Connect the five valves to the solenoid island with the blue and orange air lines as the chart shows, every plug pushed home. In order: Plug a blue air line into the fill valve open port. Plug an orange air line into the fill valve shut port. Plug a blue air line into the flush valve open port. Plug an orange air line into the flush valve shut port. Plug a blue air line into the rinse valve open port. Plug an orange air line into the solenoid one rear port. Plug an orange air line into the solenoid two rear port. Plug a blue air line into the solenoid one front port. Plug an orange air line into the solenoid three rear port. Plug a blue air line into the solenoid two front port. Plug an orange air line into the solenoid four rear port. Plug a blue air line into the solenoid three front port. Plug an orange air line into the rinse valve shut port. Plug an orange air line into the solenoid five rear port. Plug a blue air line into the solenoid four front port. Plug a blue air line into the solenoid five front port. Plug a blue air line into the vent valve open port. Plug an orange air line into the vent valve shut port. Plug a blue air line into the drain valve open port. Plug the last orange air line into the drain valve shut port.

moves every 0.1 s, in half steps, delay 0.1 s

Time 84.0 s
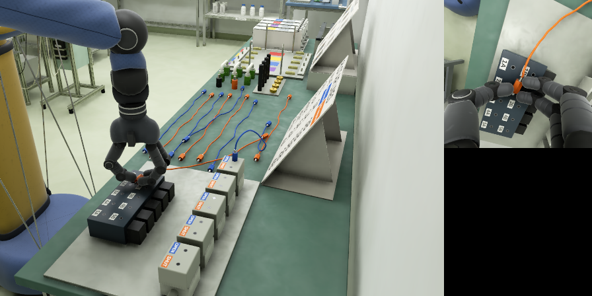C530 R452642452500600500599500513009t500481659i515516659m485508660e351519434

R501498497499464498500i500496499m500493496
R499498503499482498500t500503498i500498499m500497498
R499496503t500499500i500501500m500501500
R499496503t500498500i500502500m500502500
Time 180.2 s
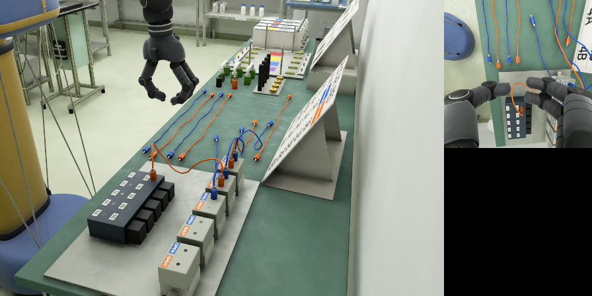C530 R468612502501600501593499464024t500476659i515523660m485523660e375506446

R526592543497490504500e574456556
R514600531500492500500e548506538
R511594519501494497500e531538524
R501590511e517560511
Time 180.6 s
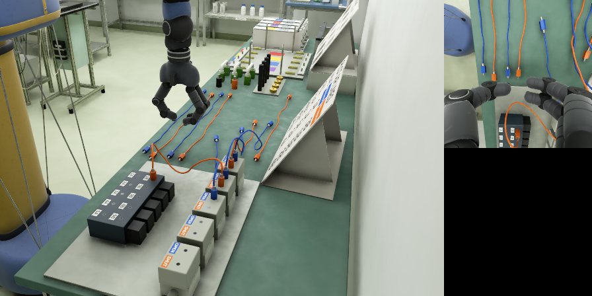C530 R472633508499600500595501470024t500476659i515523660m485523660e388504456

R502560508e507554505
R498546508
R498524505
R497512504
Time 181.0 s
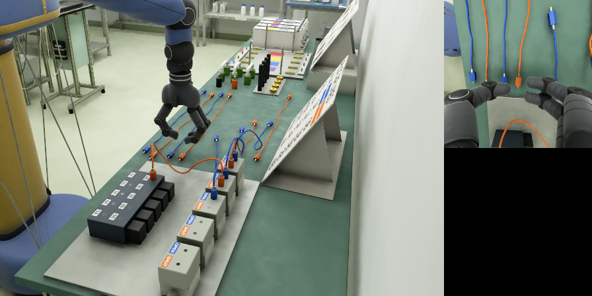C530 R472644509499600500596501470024t500476659i515523660m485523660e389512457

R499504503
hold
hold
hold
R499510503502498508500t500501499m500499499
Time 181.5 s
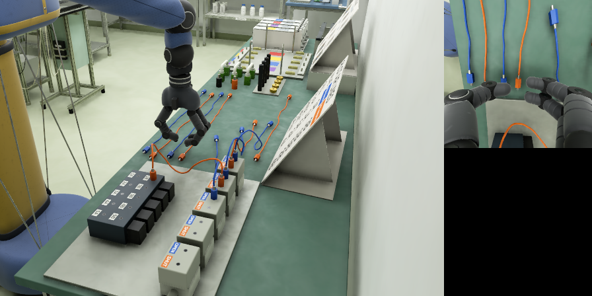C530 R473645509500600500595500470024t500476659i515523660m485523660e389512457

R501522502503498514500t500503499i500498500m500497499
R503526501505498518500t500501500i500499500m500499500
R501526502504498520500t500502499i500498499m500498499
R499526503504498516500t500499501i500500501m500500501
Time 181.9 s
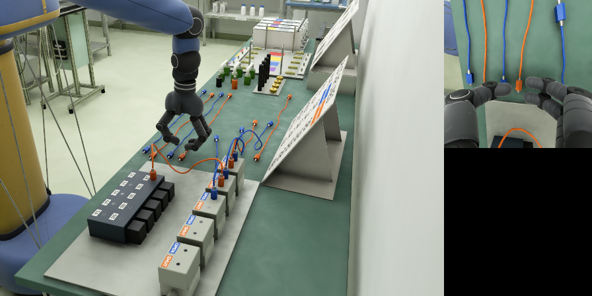C530 R473650509489599503595511472021t500478658i515522660m485521660e395516463

R500528504503498510500
R498524501500498504500i500500501
R496518502
R498510501
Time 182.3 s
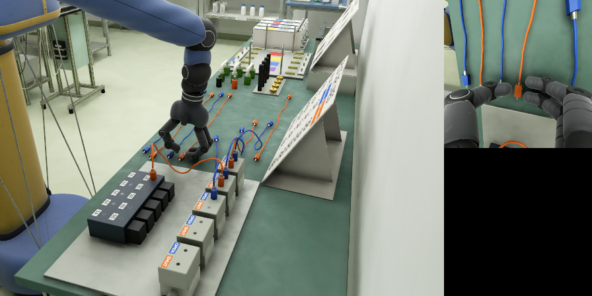C530 R473656509482598505595518474022t500477659i515522660m485521661e399520467

R498504501
hold
hold
Rt500504501i500495500m500495500
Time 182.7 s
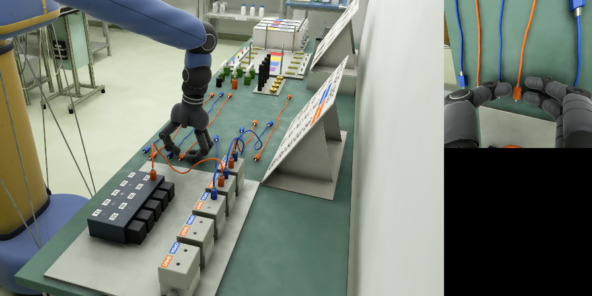C530 R473657509482598505595518473021t500478658i515522660m485521661e399521467

Rm500494500
R497500504t500504500i500495499
Rt500503500i500494499m500494499
Rt500503500i500495500m500494499
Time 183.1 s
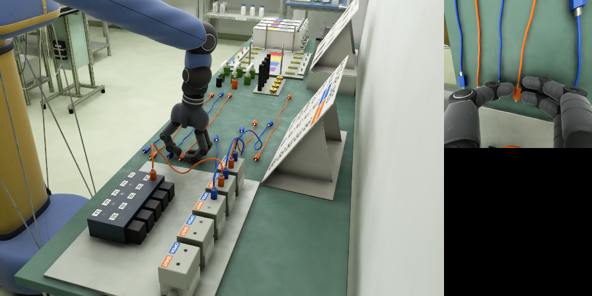C530 R473657509482598505595518473011t500482658i515516660m485515660e399521467

Rt500503500i500495500
Rt500498500i500495500m500501500
Ri500495500
Ri500495500
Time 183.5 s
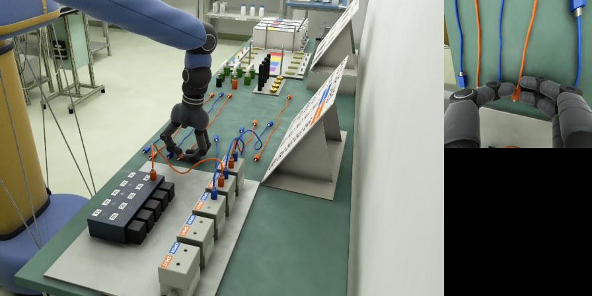C530 R473657509482598505595518473007t500482659i515510660m485513660e399521467

Ri500495500
Ri500495500
Rt500504499i500498499m500498499
Rt500507497i500497497m500496498
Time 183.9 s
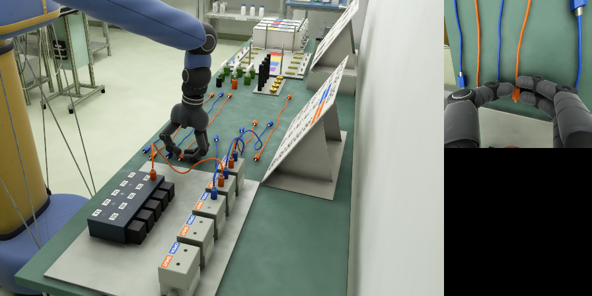C530 R473657509483598505595518473006t500481658i515506661m485514660e399521467

Rt500505499i500499498m500497499
Rm500497499
R498492501t500504499i500497498e505496504
R498486501t500503499
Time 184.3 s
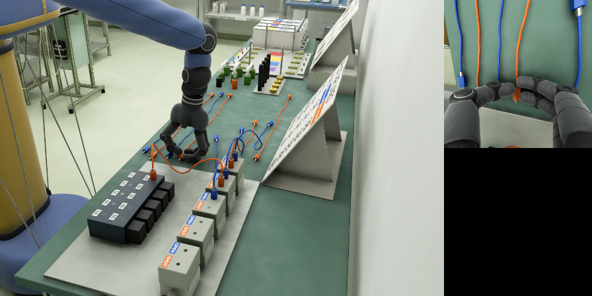C530 R473657509483598505595518473004t500484658i515507660m485513660e399520467

R499476503m500497499
R499470503t500504498i500496498m500496499
R499472503
R496480502t500505498i500495498m500495498
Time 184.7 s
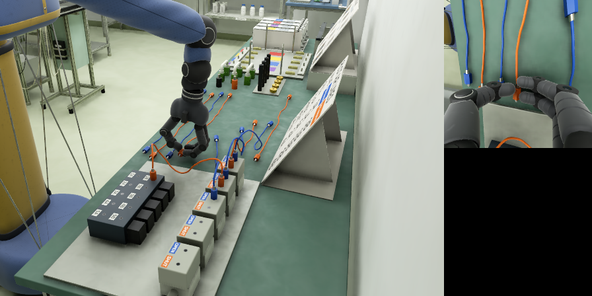C530 R473652509483598505595518473004t500484658i515507660m485513660e398517466

Rt500506497
R499494503i500494497m500494498
Rt500507496m500494497
Ri500493496m500493497
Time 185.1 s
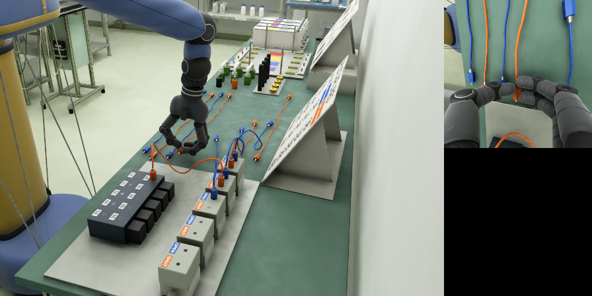C530 R473651509483598505595518473003t500484659i515507661m485513660e398517466

Rt500508496
Ri500493496
Rt500509495i500492495m500492496
hold
R498488501
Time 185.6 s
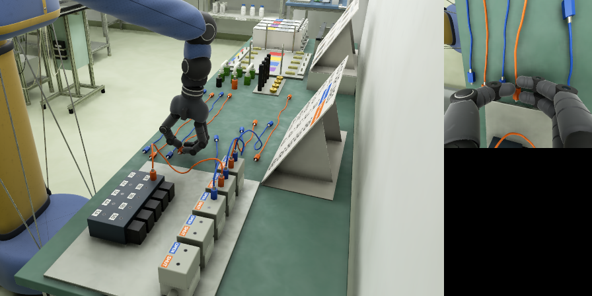C530 R473651509483598505595518473003t500484659i515506661m485513660e398517466

R496466497499500498500t500511495i500491495m500491496
R494442494500500496500e483464482
R493420488502500495500t500511493i500490494m500490495e483434477
R489404481501502493500t500512493m500489495e470424471
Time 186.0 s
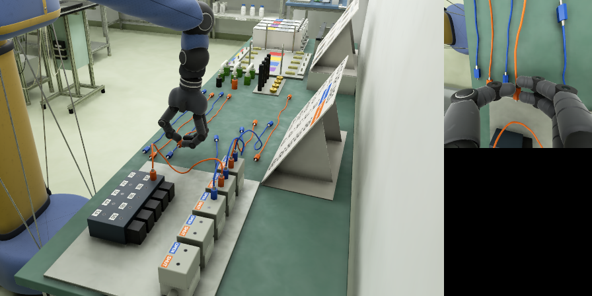C530 R472640507485599505595515473002t500485659i515506661m485513661e394508462

R486392471500504491500e451430456
R480392459501508486500t500513492i500489493m500488494e425460438
R476402443501512477500e394474419
R469424430502516470500e376488415
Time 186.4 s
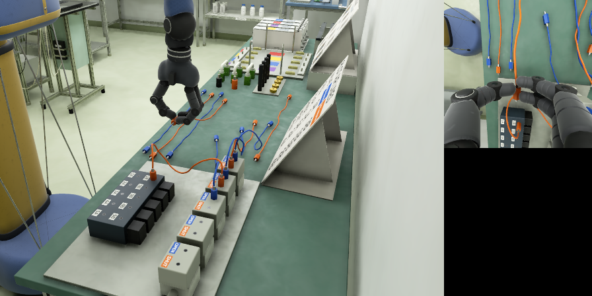C530 R469619498498600505595504468002t500485659i515506661m485513661e377496448

R467442427503522469500t500514491i500488492m500487493e366498418
R470458428505526468500e361508425
R471468429507528467500t500515491i500487492m500486493
R469476430511532466500
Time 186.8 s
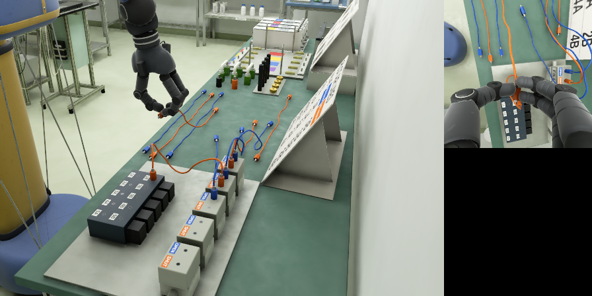C530 R463609482523597506586483451002t500485659i515505661m485513661e348497433

R469482430515536465500t500516490m500485492
R470488432517538461500t500517489i500486491
R470498432522540461500
R471504434527542458500e344538478
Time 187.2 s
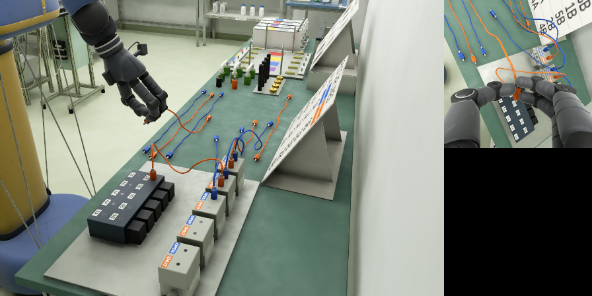C530 R457607467550587507562470427001t500485659i515505661m485512661e315506424

R474512439533544457500t500519488i500485490m500484491
R474520444537542455500
R477528449539536454500
R482532455536530453500
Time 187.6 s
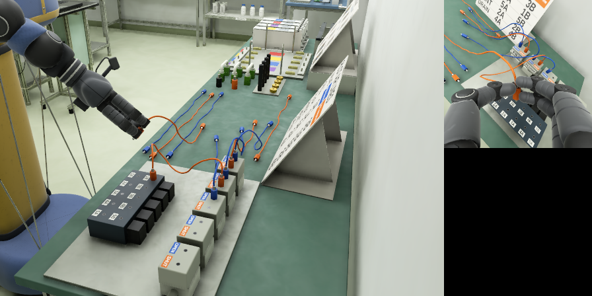C530 R453611455575566507528478407001t500485660i515505661m485512661e290512423

R489536463534524454500
R495540473531520453500t500519487m500483490
R502546483527514453500
R507552492518510454500
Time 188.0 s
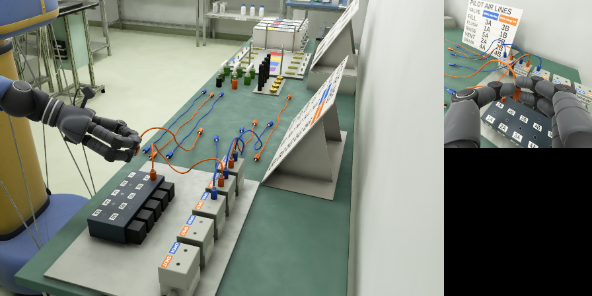C530 R453618448592537506509495401001t500485660i515505661m485512661e287519424

R511554499511506453500
R511550503506504456500e594586513
R509546504502502462500
R507534505501502472500
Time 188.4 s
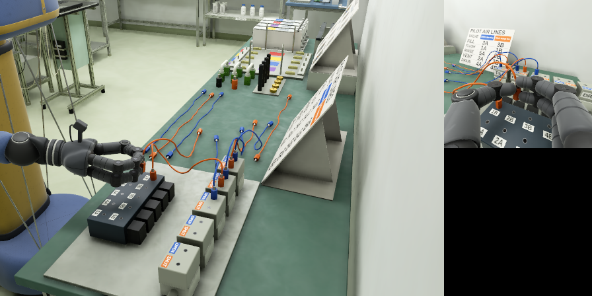C530 R456628447599509505505498400001t500485660i515505661m485512661e302534426

R502526508499502482500
R499514507499502489500t500518488m500484491
R498508505499502494500
Rt500516490i500487492m500486492
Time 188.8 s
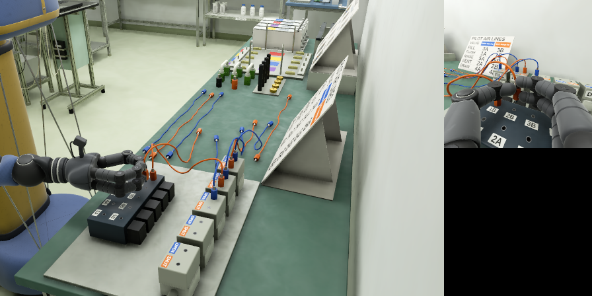C530 R456632448600501504504498400001t500485660i515505661m485512661e308542428

Rt500514491i500489493m500487493
hold
hold
R499498503
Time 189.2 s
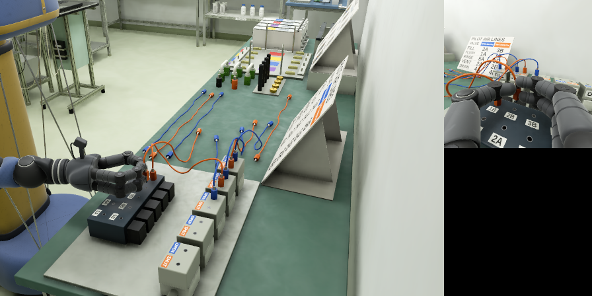C530 R456632448600500504504498400001t500485660i515505661m485512661e308542428

hold
hold
hold
hold
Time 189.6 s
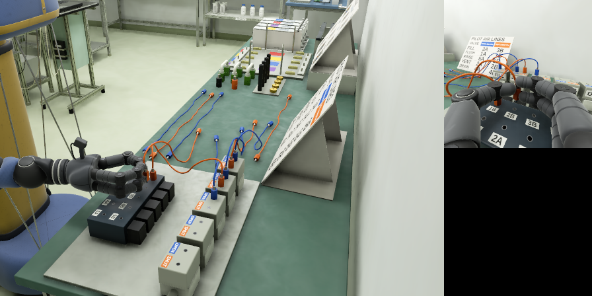C530 R456632448600500504504498400001t500485660i515505661m485512661e309543428

hold
hold
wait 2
R494510506498500496500
R490520507
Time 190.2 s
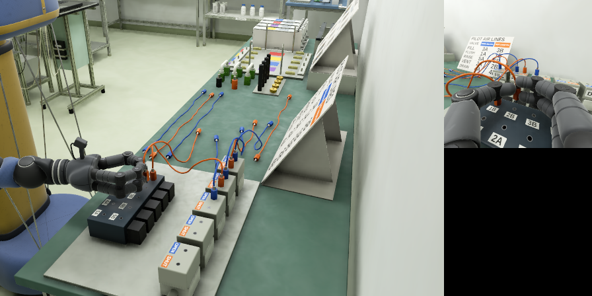C530 R456632448600500504504498400001t500485660i515505661m485512661e309544428

R495518507498500496500t500515490i500488492m500486492
R503508505t500515491i500488493m500487493
R506502503
R506500503
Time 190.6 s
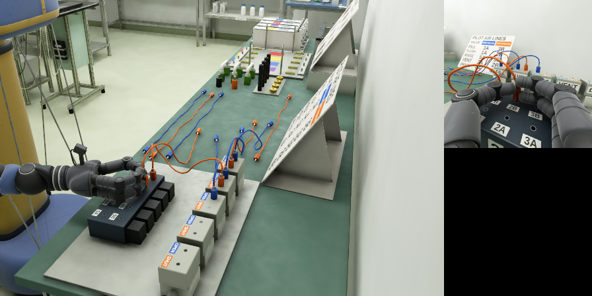C530 R456636448600498504504496400001t500485660i515504661m485512661e311547429

R502502504
R499504503t500516490i500487492m500485492
R497506504t500518488i500486490m500484491
R497508504t500520487i500484489m500483490
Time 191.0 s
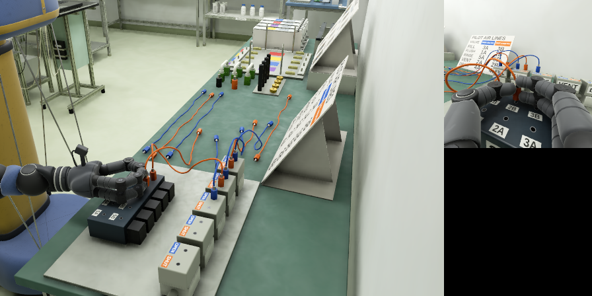C530 R456637448600498504504496400001t500485660i515504661m485512661e311547429

hold
hold
Rm500482490
hold
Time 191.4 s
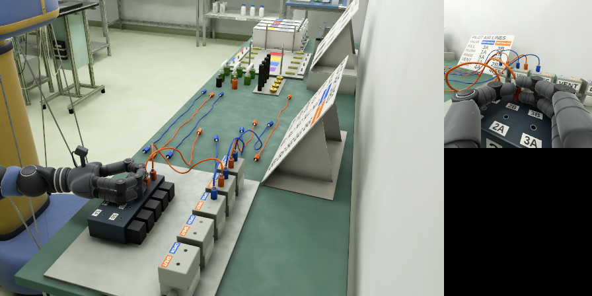C530 R456637448600498504504496400001t500485660i515504661m485512661e311548430

R499506503
R499510503
R499516503
R499520503
R499522503
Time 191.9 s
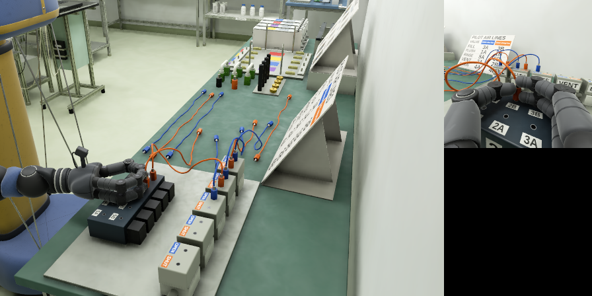C530 R456638448600498504504496400000t500485660i515504661m485512661e312548430

R500520500
hold
R498512501e515514506
R498504501
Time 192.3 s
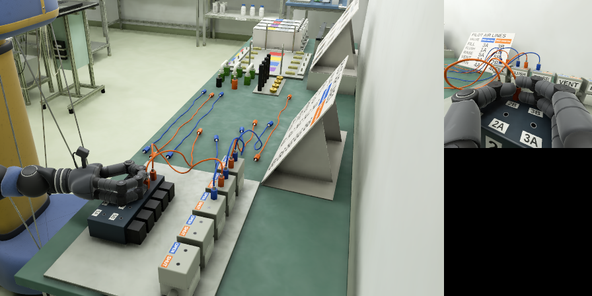C530 R456638448600500504504495400000t500485660i515504661m485512661e312547430

R499502503
R497500504
hold
hold
